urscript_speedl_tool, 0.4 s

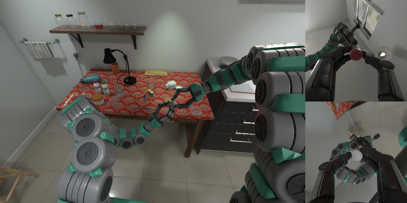R 121 467 514, -86 51 -7, 50 77 -39, 19, tips 0 -19 145, 12 17 146, -12 18 146. L 92 490 505, 69 -64 34, -45 0 89, 18, tips 0 19 145, 12 -17 146, -12 -15 146. Camera 738, 0 67 74, 100 0 0

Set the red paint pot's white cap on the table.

speedl(in_tool([0.000, 0.000, 0.001, 0.00, -0.01, -0.13]), a=5) # right
rq_move(247) # right
set_thumb([0.000, 0.000, 0.000]) # right
set_index([0.000, 0.000, 0.000]) # right
set_middle([0.000, 0.000, 0.000]) # right
speedl(in_tool([-0.001, 0.001, 0.000, -0.01, 0.01, -0.11]), a=5) # left
rq_move(249) # left
set_thumb([0.000, 0.000, 0.000]) # left
set_index([0.000, 0.000, 0.000]) # left
set_middle([0.000, 0.000, 0.000]) # left
